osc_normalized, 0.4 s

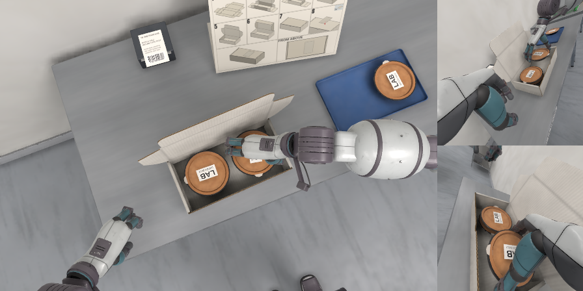R 734 31 89, 3 2 -100, 59 81 3, 119, tips 22 -19 148, 30 135 151, 6 133 152. L 654 424 193, 0 -11 -99, -78 62 -7, 37, tips 21 -29 153, 30 -87 155, 6 -87 154. Base. Camera 635 189 1079, 17 -7 -98, -39 -92 0

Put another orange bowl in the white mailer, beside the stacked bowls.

[0.007, 0.013, -0.280, -0.001, 0.005, -0.014, -0.98, 0.000, 0.000, 0.000, 0.002, 0.001, -0.001, 0.000, 0.000, 0.000, 0.000, 0.000, 0.000, 0.000, 0.000, 0.000, 0.37, 0.000, 0.000, 0.000, 0.000, 0.000, 0.000, 0.000, 0.000, 0.000, 0.000, 0.000, 0.000]
